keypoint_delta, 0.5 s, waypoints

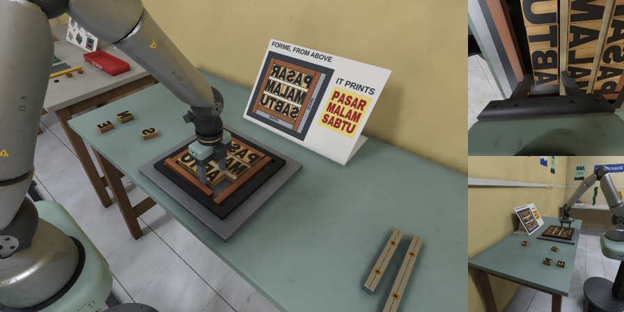R -64 537 545, 0 100 0, 67 0 74, 63. Base. Camera 587, -1 66 75, 100 1 0

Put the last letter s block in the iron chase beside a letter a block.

R499485501506501508492500492
